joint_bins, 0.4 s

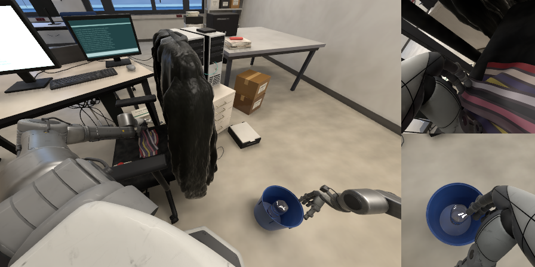R joints 63 62 -99 84 -90 35 -133, 540 -272 477, -44 27 -86, 88 -7 -47, 91, tips 10 -3 134, 25 105 136, 7 105 136, -11 105 132. L joints 2 79 -41 80 30 -26 64, 477 758 492, -6 16 -99, -91 -42 -2, 62, tips 12 -12 134, 25 -90 135, 6 -90 135, -12 -91 132. Torso joints 477. Camera 122 44 1177, 59 37 -72, 53 -85 0

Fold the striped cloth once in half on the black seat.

128 128 128 128 128 128 128 225 128 128 128 128 128 128 128 128 128 128 128 128 129 127 128 126 129 127 128 154 128 128 128 128 128 129 128 128 128 128 129 128 128
